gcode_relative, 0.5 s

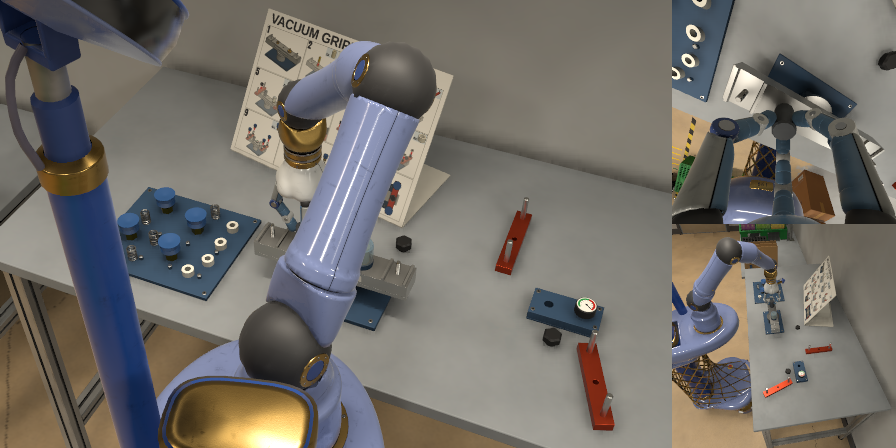R 458 41 134, 0 0 -100, -26 -97 0, 23, tips 0 -19 147, 16 10 146, -19 10 146. Base. Camera -602 -137 1145, 73 9 -68, 13 -99 1

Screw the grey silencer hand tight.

G91 G1 X0.0 Y0.0 Z0.0 A0.0 B0.0 C0.0 S32.7
M100 (thumb) 0.0 -14.4 3.2
M100 (index) 10.8 4.9 3.5
M100 (middle) -11.1 7.5 3.6
